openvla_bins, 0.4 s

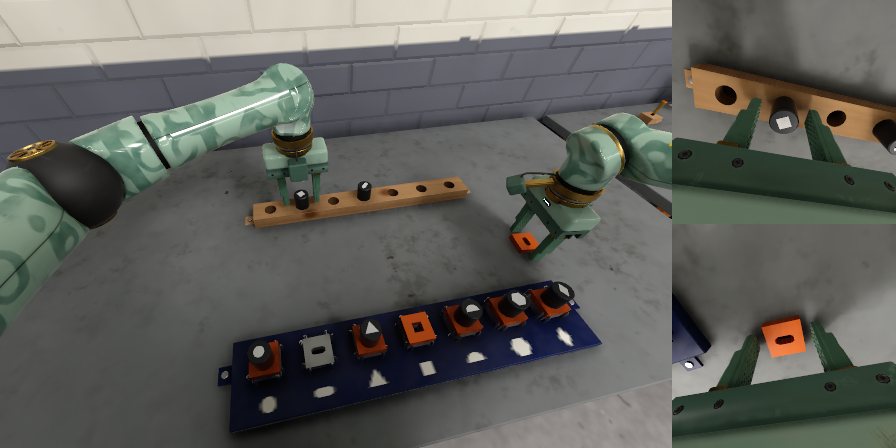R 376 32 537, 0 66 75, -8 -75 66, 60. L -73 -57 571, 1 66 75, 98 -15 13, 52. Base. Head 0 49. Camera 441, 0 -66 -75

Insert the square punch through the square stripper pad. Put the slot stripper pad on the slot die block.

128 128 128 128 128 128 67 128 128 128 128 129 127 44 128 128 128 128 128
